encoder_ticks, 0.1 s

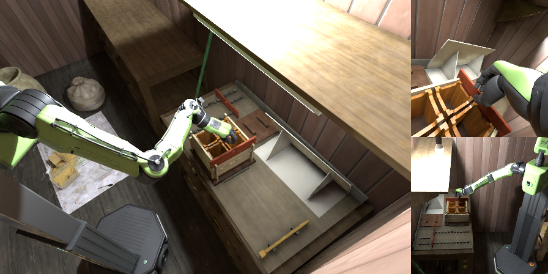R joints -2 52 89 -90 103, 386 -619 234, 8 -27 -96, -18 -95 25, 14, tips 15 32 124, 24 61 125, 6 61 125, -10 40 66. Torso joints 932. Base. Camera -203 -745 1054, 56 22 -80, 27 -96 -8
2025,2640,3060,1022,3216,14,15,32,124,24,61,125,6,61,125,-10,40,66,932,0,0,2048

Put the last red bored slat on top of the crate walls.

1963,2663,3091,1117,3207,13,15,32,124,24,61,125,6,61,125,-10,40,66,932,0,0,2048
